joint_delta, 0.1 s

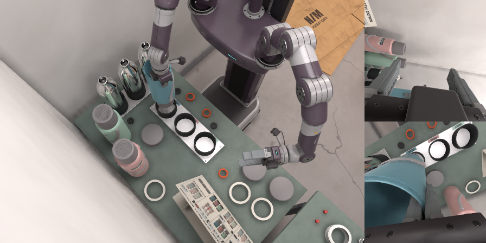R joints -18 35 1 116 0 28 34, 416 -71 420, 1 0 -100, 28 96 0, 8. L joints 59 41 45 71 -96 -92 113, 447 397 485, 79 -62 0, 0 0 100, 94. Torso joints 830. Base. Camera 755 446 1574, -22 -27 -94, -71 70 -4

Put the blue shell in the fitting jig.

R500501503503500495495492 L493475516519509518458500 B500500500
